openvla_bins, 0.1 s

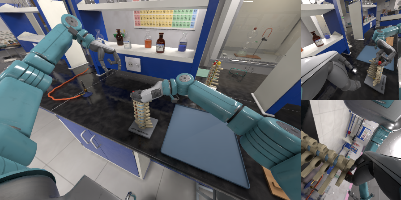R -75 -31 465, -77 -16 62, -61 47 -63, 1, tips 15 36 124, 16 59 125, 7 45 62. L -187 -157 502, 25 93 26, -85 33 -40, 29, tips 15 -16 125, 15 -77 126, 7 -43 74. Base. Head 23 40. Camera 527, 0 -77 -64

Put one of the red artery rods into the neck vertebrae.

128 129 128 128 128 128 0 128 128 128 128 128 128 128 128 128 128 128 128 128 128 128 77 128 128 128 128 128 128 128 128 128 128 128 128 128 128
